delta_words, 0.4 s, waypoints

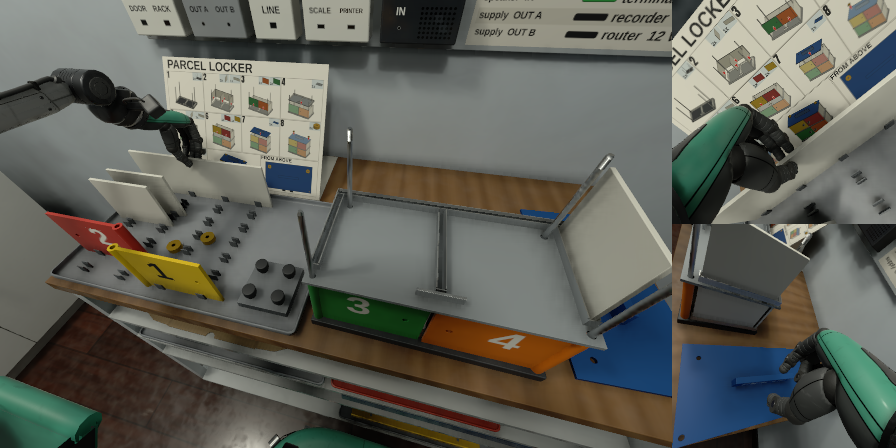R 487 277 184, 0 100 0, -70 0 71, 16, tips 15 25 125, 15 69 125, 6 43 74, -10 40 66, -21 39 59. L -340 355 532, 0 100 0, -35 0 -94, 9, tips 15 -35 124, 21 -60 125, 4 -57 126, -13 -59 121, -28 -60 110. Base. Head 15 40. Camera 478, -3 74 67, 100 4 0

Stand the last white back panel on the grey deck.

R close 1t500500500i500500500m500500500r500500500l500500499 L close 7t499499500i500508500m500503499r500506500l500506500 B500500500
